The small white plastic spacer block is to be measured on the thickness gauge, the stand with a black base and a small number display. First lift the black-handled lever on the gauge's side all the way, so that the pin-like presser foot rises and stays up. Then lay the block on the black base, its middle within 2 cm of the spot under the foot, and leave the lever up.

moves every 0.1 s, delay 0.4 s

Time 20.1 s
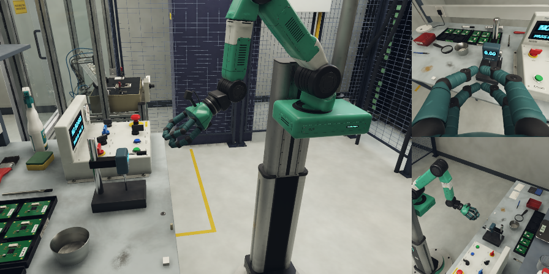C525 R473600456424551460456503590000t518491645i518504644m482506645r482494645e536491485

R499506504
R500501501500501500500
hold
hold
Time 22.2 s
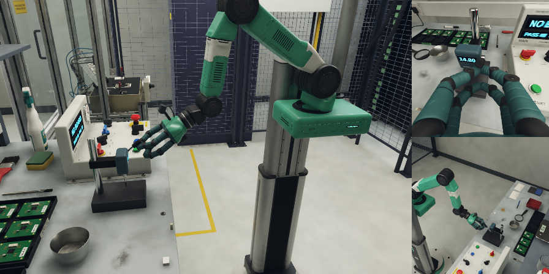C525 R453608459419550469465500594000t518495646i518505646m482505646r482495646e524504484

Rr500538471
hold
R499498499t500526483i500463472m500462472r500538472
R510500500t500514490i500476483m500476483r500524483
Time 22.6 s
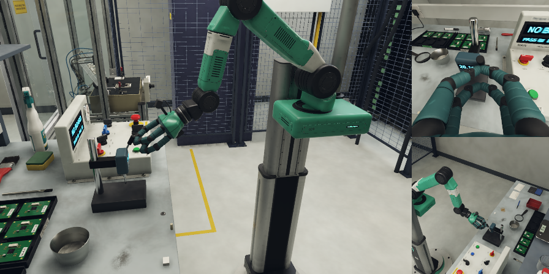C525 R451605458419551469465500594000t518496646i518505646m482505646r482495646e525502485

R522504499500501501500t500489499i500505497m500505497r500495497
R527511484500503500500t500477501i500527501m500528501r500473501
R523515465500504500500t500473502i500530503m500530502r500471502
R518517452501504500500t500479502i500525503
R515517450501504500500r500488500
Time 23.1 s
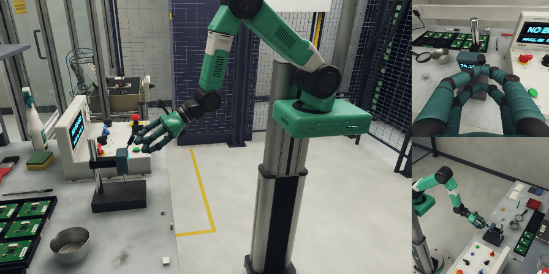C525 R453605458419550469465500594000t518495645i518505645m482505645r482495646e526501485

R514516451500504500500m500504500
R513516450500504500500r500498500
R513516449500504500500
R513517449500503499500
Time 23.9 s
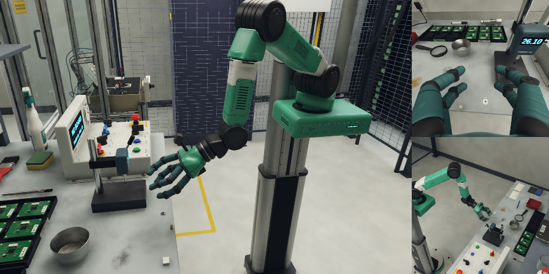C525 R468618422416551479476500597053t518465647i518535647m482535647r482465647e535513452

R512517453500503500500
R511519457500503500500
R509517467500503500500
R506513478
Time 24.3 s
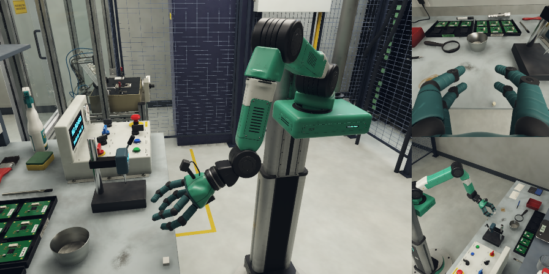C525 R473625400416551484481500598053t518465647i518535647m482535647r482465647e544523437

R502507490499501500500
R501503497
hold
R500500500
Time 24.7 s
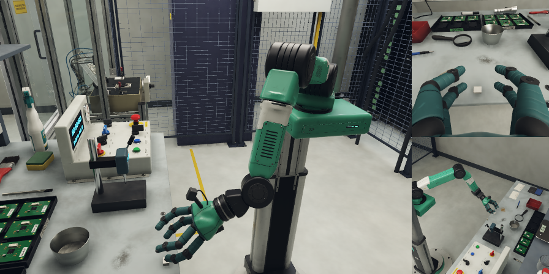C525 R478632384415551488486499599053t518465647i518535647m482535647r482465647e551535427

hold
hold
hold
R497508501t500512500i500488500m500488500r500512500
R494517501500499500500
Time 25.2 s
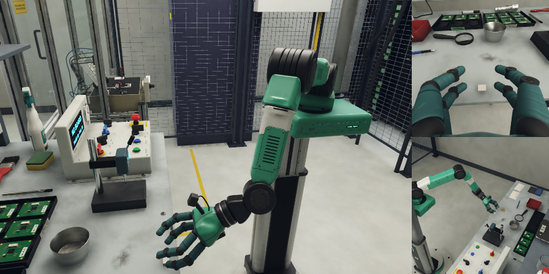C525 R478634383415551488486500599053t518465647i518535647m482535647r482465647e551538425

R494519501t500513500i500488500m500488500r500512500
R497515500t500513500i500487500m500488500r500512500
R499508500t500512500i500487500m500488500r500512500
Rt500506500i500494500m500493500r500511500
Rt500504500i500494500m500494500r500506500
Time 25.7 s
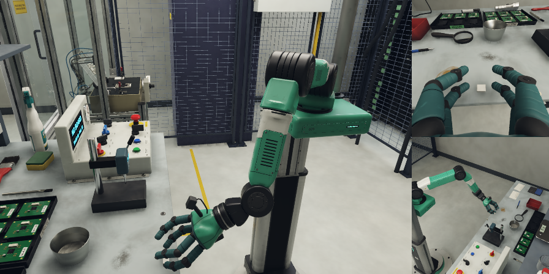C525 R477637383415551488486500599037t518474647i518527647m482527647r482473647e550541425

R500502500t500503499i500496498m500495498r500504498
Rt500507497i500490496m500489495r500510495
Rt500500499i500499500m500493499r500505499
Rt500498500m500492499r500505499
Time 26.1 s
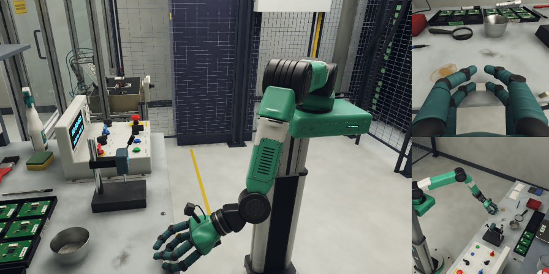C525 R476641383415551487485500599010t518487647i518514647m482517647r482484647e549544425

Rt500497502m500491500r500506500
Rt500499501m500490498r500508498
Rm500489497r500509498
Rm500489497r500510497
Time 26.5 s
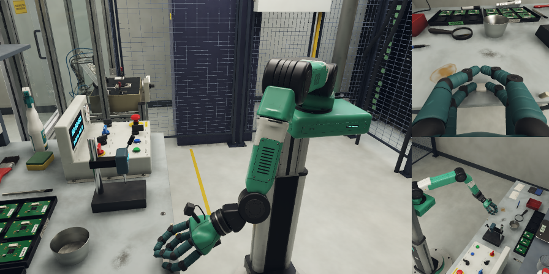C525 R476641383415551487485500599000t518492645i518508645m482517647r482485647e549544425

Rm500488496r500511497
Rm500487496r500511496
R499501501m500486495r500512496
R498491504m500485495r500513495
R496480511500499500500m500485494r500514495
R491475524m500484494r500515495
R487478537500498500500m500483493r500516494
R484487544500498500500
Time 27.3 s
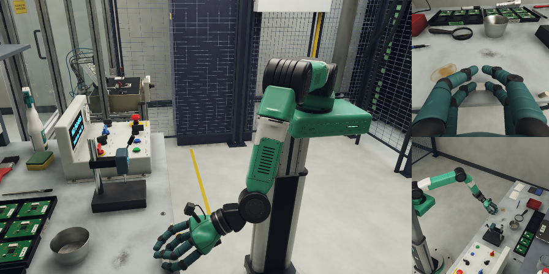C525 R476641383415551487485500599005t518489647i518511647m482516648r482484648e549544425

R483494548500498500500m500482492r500517493
R482498549500498500500m500481492r500518492
R482498549500498500500r500519492
R482498549500498500500m500480491r500520491
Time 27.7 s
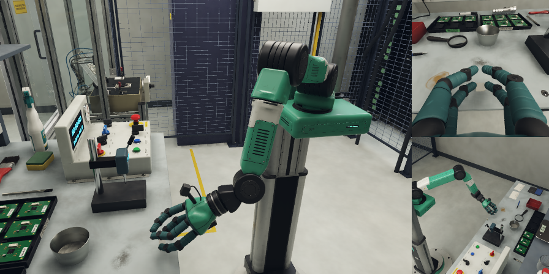C525 R473632392415551486483500599005t518489647i518511647m482515648r482484648e546533430

R482498550500498501500
R483498550500498500500m500479491r500521491
R483498548500498500500m500478490r500522490
R483498547500498500500r500523490
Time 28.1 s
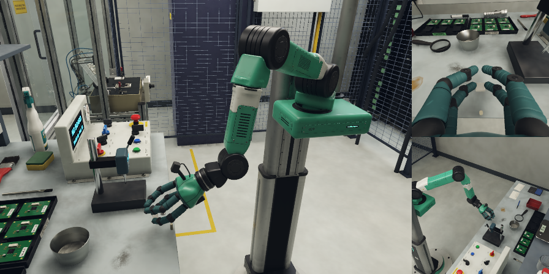C525 R465630413416551483480500598005t518489647i518511647m482515648r482484648e535527442

R484499543500498501500m500477489r500523489
R488498533r500524489
R492499524500499500500m500476488r500525488
R496500512m500475488
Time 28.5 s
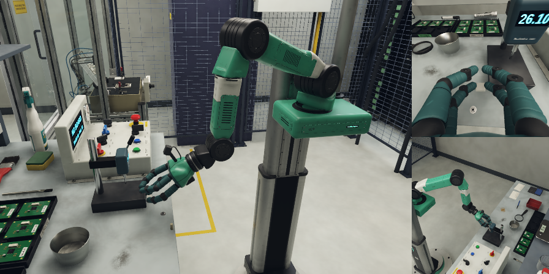C525 R458629434416550480477500597005t518489647i518511647m482515648r482485648e525524456

R498500504r500526487
Rm500474487r500527487
hold
Rm500473486r500528486
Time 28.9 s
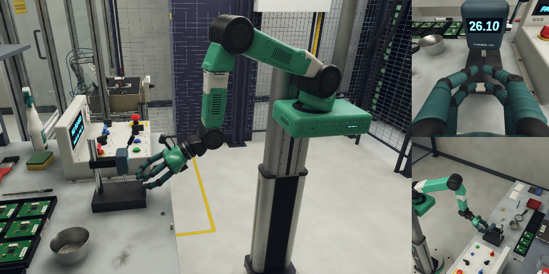C525 R453628449416550478475500597005t518489647i518511647m482515648r482485648e518523469

Rt500492500i500504499
Rt500493500m500483493r500518493
Rt500493500
Rt500491500i500505500
Rt500491500i500506501
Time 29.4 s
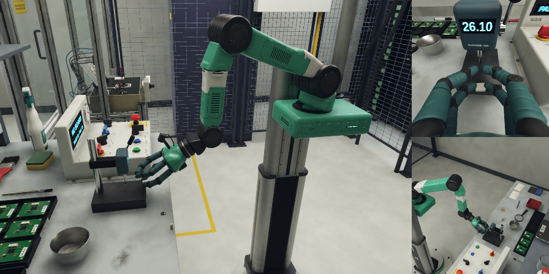C525 R452628450416550478475500597005t518489647i518511647m482515648r482485648e517523470

Rt500490500i500506501
Rt500493500i500506500m500489496r500511496
hold
hold
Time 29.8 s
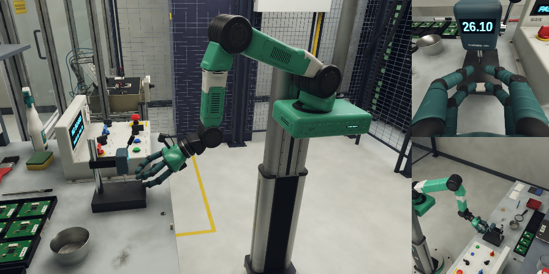C525 R452628450416550478475500597019t518480647i518515646m482515648r482485648e517523470

hold
hold
R488503497
R477507494
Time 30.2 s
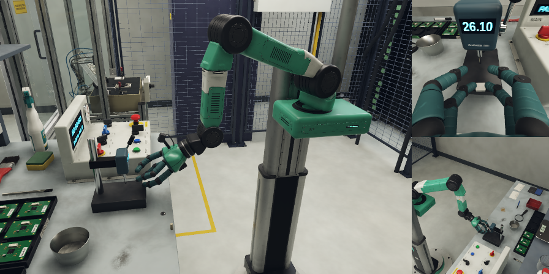C525 R452628450416550478475500597036t518470647i518522646m482516648r482484648e517523470

R472507493
R474504493
R480504494
R486505496
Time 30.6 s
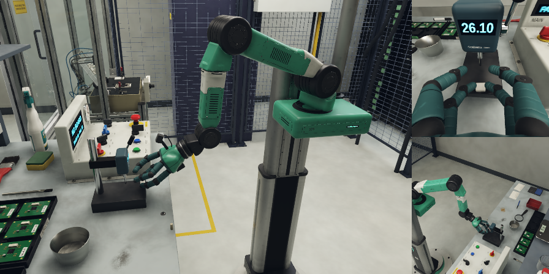C525 R449629449416550478475500597038t518469647i518523646m482516648r482484648e517523470

R492504498
hold
hold
Ri500505501m500491497r500509497
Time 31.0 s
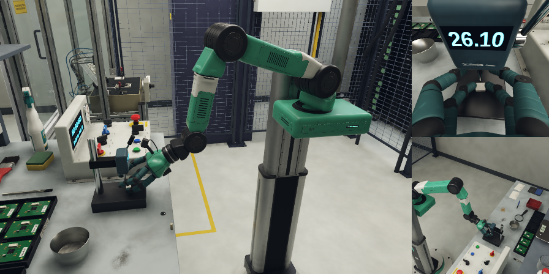C525 R439632446416550478475500597038t518469647i518523646m482516648r482484648e515528470

R500500500i500502500m500497499r500503499
Rt500499500i500501500m500501500r500499500
Rt500496500i500501500m500503500r500497500
Rt500494500i500504500m500505500r500495500
R501500500t500496500i500505500m500518499r500482499
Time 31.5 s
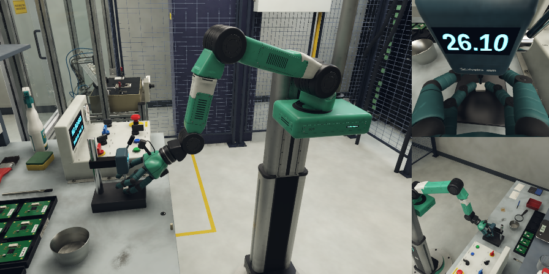C525 R438632446416550478475500597038t518469647i518523646m482516648r482484648e514530470

R502500501t500501500i500505500m500519498r500484498
R505499501t500505500m500517497
R515496504m500504499r500497499
R526492506m500497500r500501500
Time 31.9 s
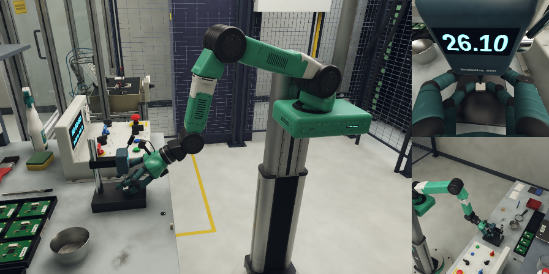C525 R438632446416550478475500597046t518465647i518527646m482519648r482480648e514530470

R535487509m500495501
R540482511r500502500
R542478511
R542475511
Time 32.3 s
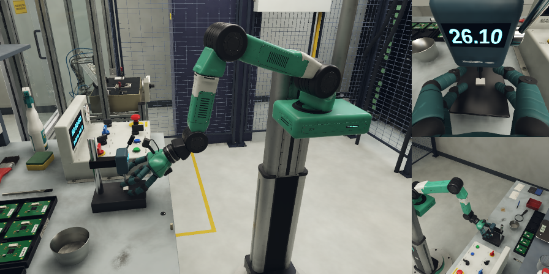C525 R442631447416550478475500597046t518468647i518531646m482536646r482467646e515528470

R534479509
R523486506
R511493503
hold
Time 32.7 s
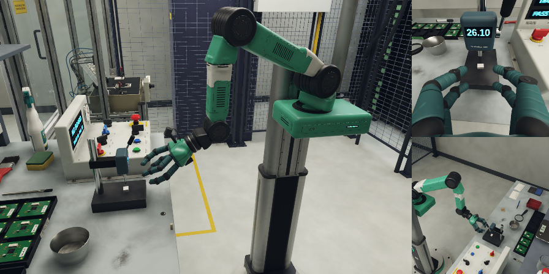C525 R459623452416550478475500597046t518469647i518531646m482532646r482469646e520518470

R500500500
R500500500
hold
hold
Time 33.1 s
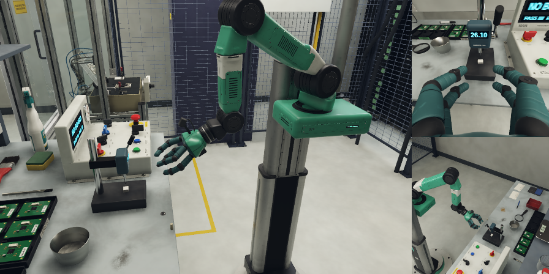C525 R468617454416550478475500597046t518469647i518531646m482531647r482469646e525511470

hold
hold
hold
hold
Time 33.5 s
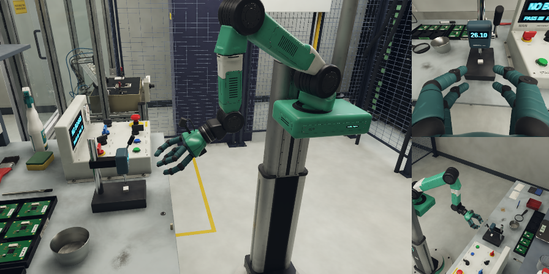C525 R468617454416550478475500597046t518469647i518531646m482531647r482469646e525510470

hold
hold
hold
hold
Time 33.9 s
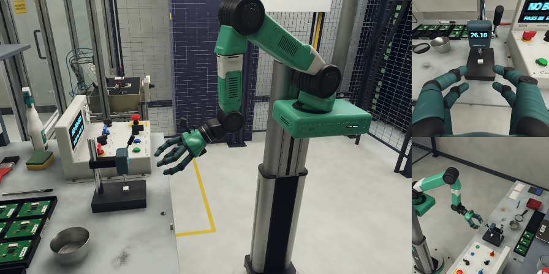C525 R468617454416550478475500597046t518469647i518531646m482531647r482469646e525510470

done
